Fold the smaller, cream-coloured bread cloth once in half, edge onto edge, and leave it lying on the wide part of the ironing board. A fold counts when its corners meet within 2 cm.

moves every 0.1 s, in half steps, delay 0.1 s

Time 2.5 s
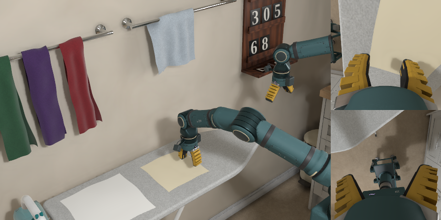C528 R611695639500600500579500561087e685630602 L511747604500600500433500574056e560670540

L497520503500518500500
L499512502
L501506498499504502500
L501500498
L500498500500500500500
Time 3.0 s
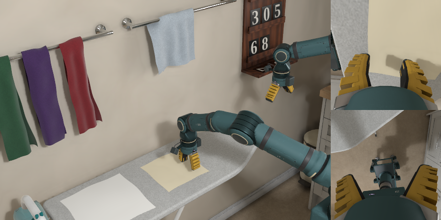C528 R611695639500600500579500561087e685630602 L511751604500600499442500581056e558673541

R500500500500500500468
R499504502500498500500 L496510502
R498510506502494501500 L490524505
R494516510500488503500 L489534507
R492522512499484504500 L492536504
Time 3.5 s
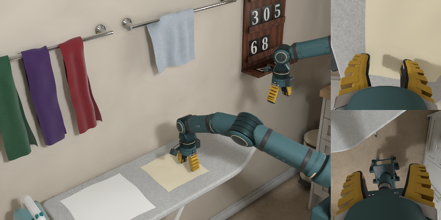C528 R610697640499600501577500564060e685630602 L510754605500600500442501581056e558675542

R490528515500480506500 L497534500
R487536518500474506500 L498528499
R483542520500472506500 L500522500
R478548520502474507500 L500514500
R472554521502474507500 L506512500
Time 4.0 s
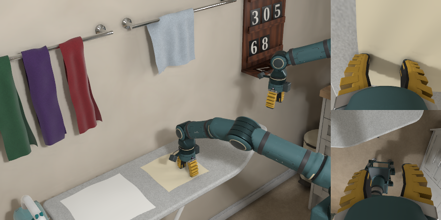C528 R607706644494600500562504579056e682634607 L509761605500600500442500581057e557680543

R465558520500472506500 L513512498
R459562518500472506500 L527512496
R457560513502472507500 L541512495
R452558507502472507500 L549512492
R449556501501472508500 L550512490
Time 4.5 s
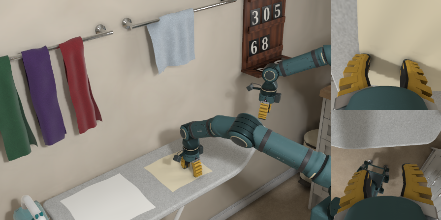C528 R595723649489599498537506593056e673645616 L515761604499600500442500581056e558674541

R444554495502472507500 L552512491
R442548491502472507500 L555512491
R441544486502474507500 L553512490
R439542482501474508500 L550512490
R437538478501472508500 L543512492
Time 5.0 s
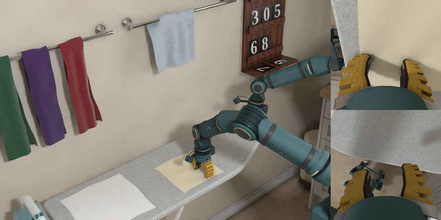C528 R580736646483598496512506599056e662657620 L527761601499600500442499581056e561666539

R438534477500472506500 L534512494
R435532471500472506500 L525504495
R436530470502474507500 L513494498
R438526465502472507500 L501482498
R437522463502472507500 L494472498
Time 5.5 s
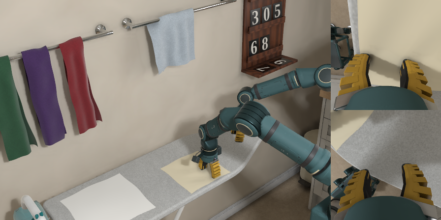C528 R563744638479597491485506599056e650669618 L532759601500600500442500581056e562663538

R437520463502472507500 L475468492
R437520463501472508500 L452466488
R442518464499474507500 L435468484
R446514465500474506500 L429476482
R452510467502474507500 L425484481
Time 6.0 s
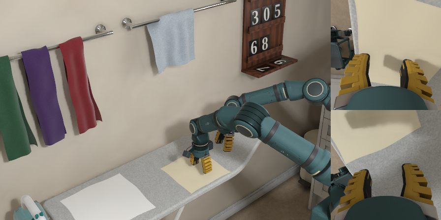C528 R548748629477596487463504593056e640680614 L521751598500600500442500581056e561662535

R459510471502474507500 L423490482
R465508476500478506500 L423496482
R471506481500482506500 L425502481
R477504483500486503500 L439508482
R483504489502490501500 L459512489
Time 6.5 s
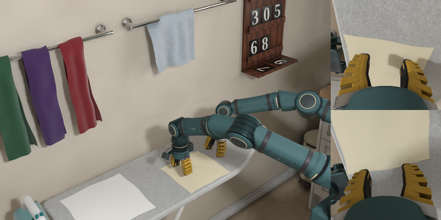C528 R539750623475595483444500583056e631690607 L501750593501600500442501581056e556672535

R489502491 L478510495
R495500496499498502500
hold
R502500501500500500500
hold
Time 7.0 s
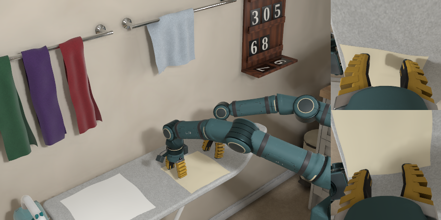C528 R537751621475595482441500581056e629693605 L497751592500600500442500581056e554677535

R500500500
R498510499 L500508500
R497522497 L504522498500498500500
R497532497500498500500 L504532498
R498532499 L501534498
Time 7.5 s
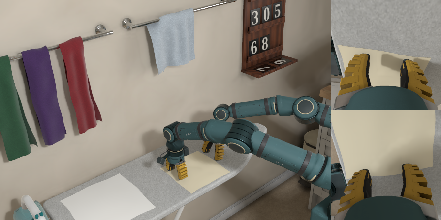C528 R537754621475595482441500581056e628694604 L497754592500600500441500581056e554678535

R500530500 L501530498
R500528500 L501528498
R499522502 L500522500
R502516501 L500518500
R500516500 L500516500
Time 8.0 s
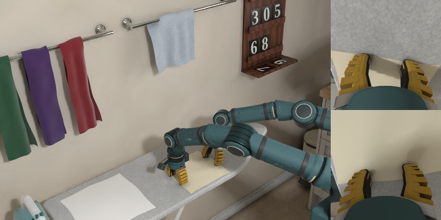C528 R536760621475595482441500581056e628699604 L497761591500600500441500581057e553681536

R500516500500500500490 L500516500500500500490
L500514500
R500514503
hold
R499516502
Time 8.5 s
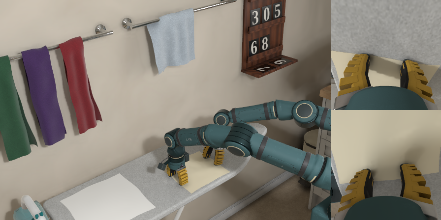C528 R537760621474595481441500581051e628699604 L497761591500600500441500581056e553681536

hold
R499516502501498498490 L499516502500500500490
L499514502
R499516502501500498490 L499516502500500500490
R497516503500500500490
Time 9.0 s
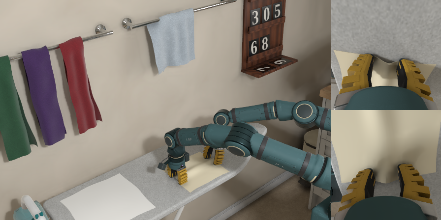C528 R537760621475595482441500580040e628699604 L498760591500600500441500581041e553681536

R497516503500500500490 L499516502500500500490
R499516502500500500490
R499516502501500498490
hold
R497516500500498500490 L499514502500500500490
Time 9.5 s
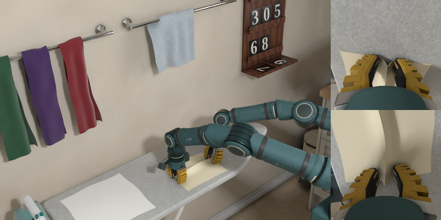C528 R537760621475595482441500581029e628699604 L498760591500600500441500581030e553681536

hold
hold
R499516502501500498500
hold
L497514500498500499496
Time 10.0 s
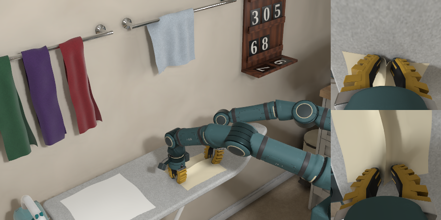C528 R537760621475595482441499581022e628699604 L498760591499600500441499581022e553681536

R499516502498500499490 L497514500498500499490
hold
L500514500
hold
hold
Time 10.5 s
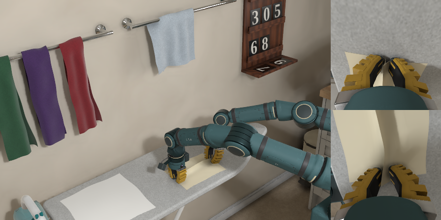C528 R537760621475595482441500581014e628699604 L497761591500600500441500580014e553681536

R498516499500500500496 L500514500500500500496
R498514499500500500509 L500512500500500500508
R498506499 L498506499498500499490
R498500499 L499500502
R495498496 L503498503
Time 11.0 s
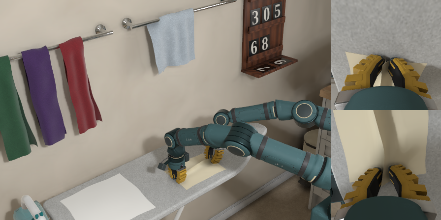C528 R537760621475595482441500581015e628698604 L497761591500600500441500580012e553681536

R494498495500500500493 L505498504
R495500496500500500492 L503500503500500500495
R498502499500500500485
L500502500
hold
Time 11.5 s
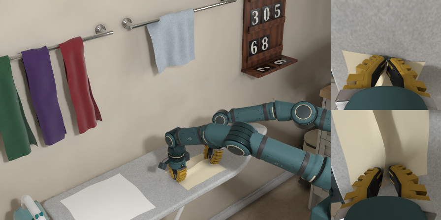C528 R536760620475595482441500581006e627699603 L498760592500600500441500580002e553681536

hold
L500500500500500500495
R500494500 L500494500
R500488500 L500486500
R498482499 L502482501
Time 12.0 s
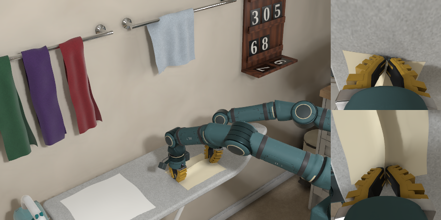C528 R536759620475595482441500581001e627699603 L498760592500600500440500580001e553680536

R498480499 L502480501
R497476503502500501500 L499478504502500501500
R495474506505500504500 L496474507505500504500
R491472511509500505500 L494472513509500505500
R487472515512500508500 L489472517512500508500
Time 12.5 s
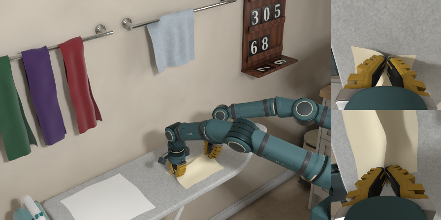C528 R535753621473595484441497581001e628696603 L498753593498600502440497580001e554677535

R483474520513500509500 L485476521513500509500
R482474524517500511500 L482474524515500513500
R480474527518500516500 L480472527518500516500
R480472527518500516500 L480472527520500514500
R478474529520500514500 L478474529520500514500
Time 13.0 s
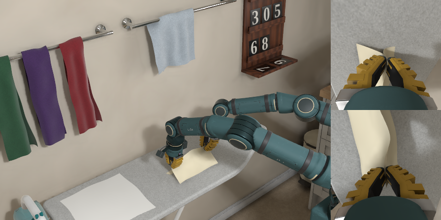C528 R530746627463593497442479579001e628691603 L493746599488598516442480579001e555673534

R477474530521500515500 L477474530521500515500
R478476529521500515500 L478474529521500515500
R480474527520500514500 L480476527520500514500
R485478521515500510500 L482480521514500512500
R489484517511500509500 L487484515511500509500
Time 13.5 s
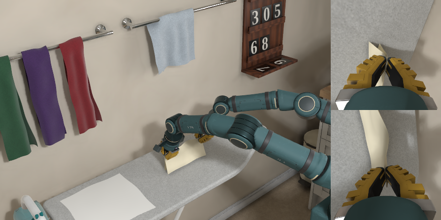C528 R525739634452587514446459573001e628688602 L488740607476591533446459573001e555671532

R494492508 L495490509
R497498503
hold
hold
hold
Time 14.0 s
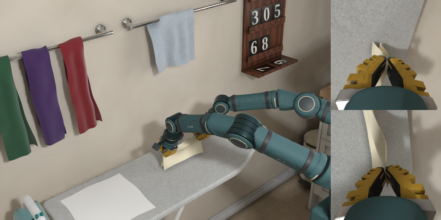C528 R523737636450585516447455572001e628688601 L486738609473589536447455572001e555671532

hold
hold
R500500500
hold
hold
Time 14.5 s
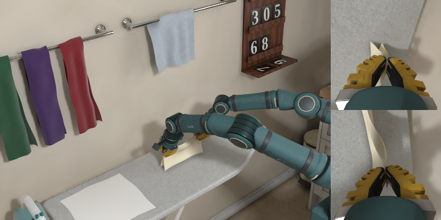C528 R524737636449585516447455572001e628688602 L487738609473589536447455572001e555671532

hold
hold
hold
hold
hold
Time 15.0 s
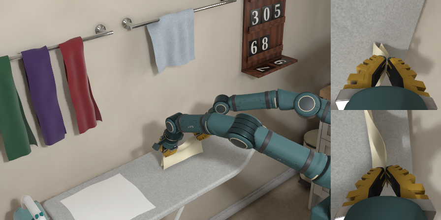C528 R524737636450585516447455572001e628688602 L486738609473589536447455572001e555671532

hold
hold
hold
hold
hold
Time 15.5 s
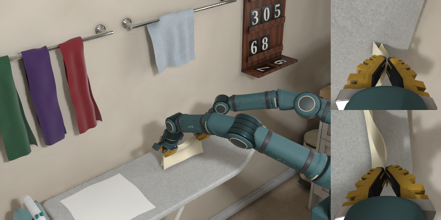C528 R524737636450585516447455572001e628688602 L486738609473589536447455572001e555671532

hold
hold
hold
hold
hold
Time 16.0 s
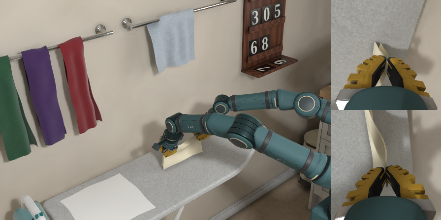C528 R524737636450585516447455572001e628688602 L486738609473589536447455572001e555671532

hold
hold
hold
hold
hold
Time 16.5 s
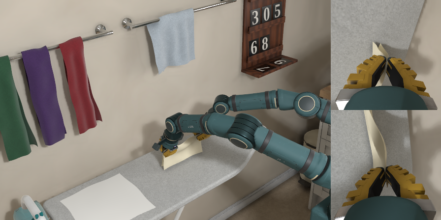C528 R524737636450585516447455572001e628688602 L486738609473589536447455572001e555671532

hold
hold
hold
hold
hold
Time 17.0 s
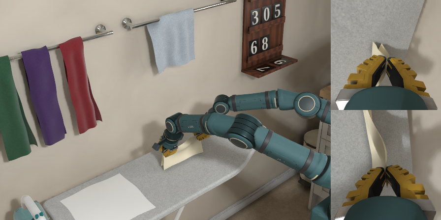C528 R524737636450585516447455572001e628688602 L486738609473589536447455572001e555671532

hold
hold
hold
hold
hold
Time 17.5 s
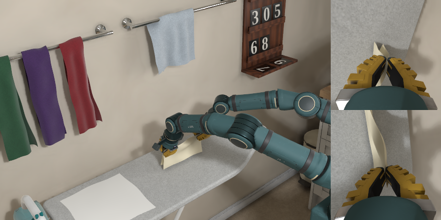C528 R524737636449585516447455572001e628688602 L486738609473589536447455572001e555671532

hold
hold
hold
R504510495 L504512495
R508522491 L508522488
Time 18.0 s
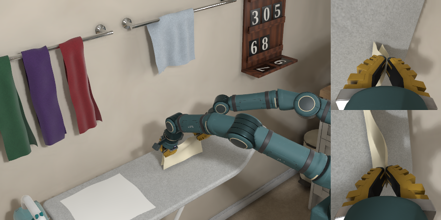C528 R524737636449585516447455572001e628688602 L487738609473589536447455572001e555671532

R514524480 L512524479
R519520471498500499500e521468515 L520520473
R531516461497500497500 L530516462497500497500
R536514454495500496500 L534512453494500495500
R537510450492500494500 L538512449492500494500
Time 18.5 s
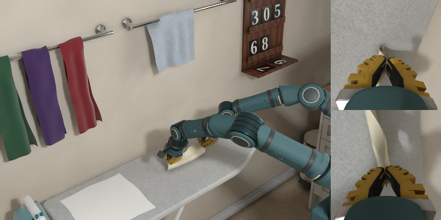C528 R529743629450585515447456572001e632680605 L492744601474590535446456572001e556666527

R538512446491500492500 L540512447491500492500e506470465
R540516450489500491500 L537516450489500491500
R536524454487500491500 L533524452488502490500
R532532459485500490500 L529534456485502490500
R527536465486498488500 L524536463485500490500
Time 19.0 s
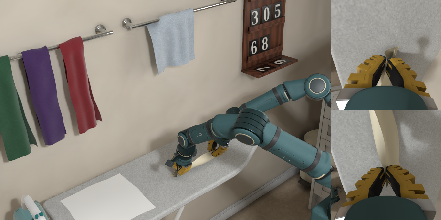C528 R539748616456590507444467576001e637670605 L502748588481595526444467576001e557659519

R525540471488498490500 L522540468488500490500
R521540478489500491500 L518540473491500492500
R514532486491500495500 L510534482492500494500
R509524492494500498500 L505524488
R505514497 L501512493
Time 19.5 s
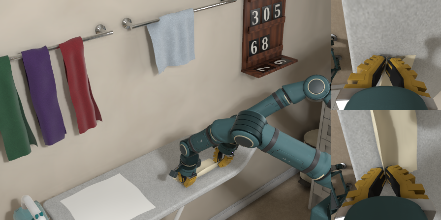C528 R544757609463593498442478579001e637672607 L506758581488598517442479579001e556661519

L500504497498500499500
hold
hold
hold
hold
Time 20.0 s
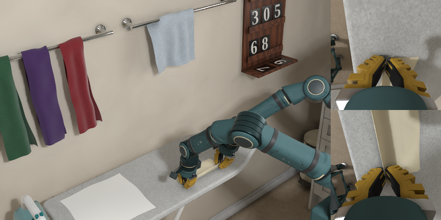C528 R545758609463593497442479579001e637673608 L506759580488598517442480579001e556662519

hold
hold
hold
hold
hold
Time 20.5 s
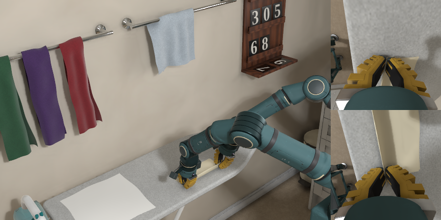C528 R545758609463593497442479579001e637673608 L506759580488598517442480579001e556662519

hold
hold
hold
R502502501501500498522 L498500499499500502522
hold
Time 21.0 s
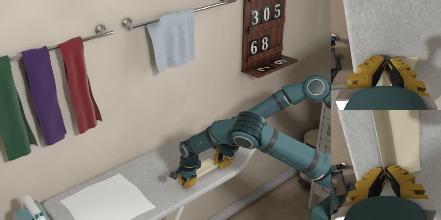C528 R545758609463593498442479579001e637673608 L506759580488598517442480579001e556662519

R502500501500500500500
hold
hold
hold
R501500496498500499500 L503500497498500499500
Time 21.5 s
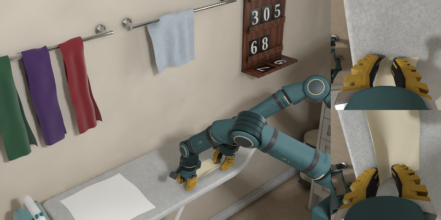C528 R545758609463593498442479579024e637673608 L506759580488598516442480579024e556662519

R510498485492500494500 L510498488494500495500
R518498476489500491500 L518498476489500491500
R523498470488500492500 L524498468489500491500
R527496465491500495500 L527496465492500494500
R527486465495500496500 L527486465
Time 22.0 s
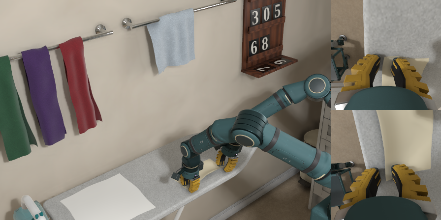C528 R550758603469594490441489580024e639671609 L511758574493599509441489580024e557659517

R523470467498500499506 L526472467498500499506
R522450471 L520450470
R518432476500500500531 L518432476498500499531
R514420480 L514420483
R509420487 L510420488500500500500
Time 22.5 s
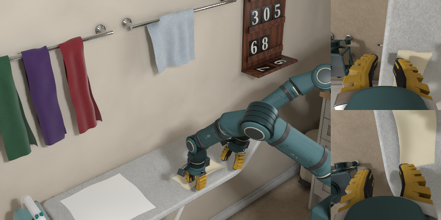C528 R555746596469594490441489580056e643661606 L516747567494599508441490580044e562650511

R504434493 L506434492
R501454496 L501456496
R501478498 L498478499
R500494500
hold
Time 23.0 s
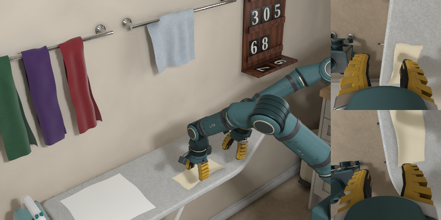C528 R556733594469595490441489580056e648653604 L517734565494599509441489580056e568642506

hold
hold
hold
hold
hold
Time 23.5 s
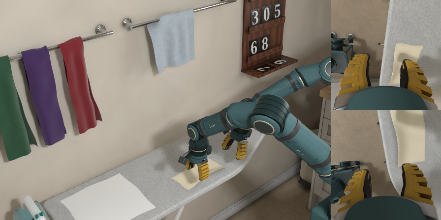C528 R556733594469595490441489580056e648653604 L517734565494599509441489580056e568642506

hold
hold
hold
hold
hold
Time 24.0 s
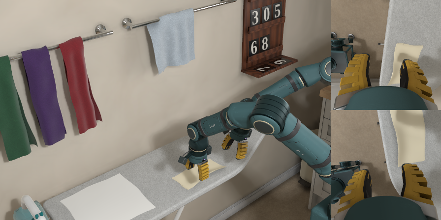C528 R556733594469595490441489580056e648653604 L517734565494599509441489580056e568642506

done
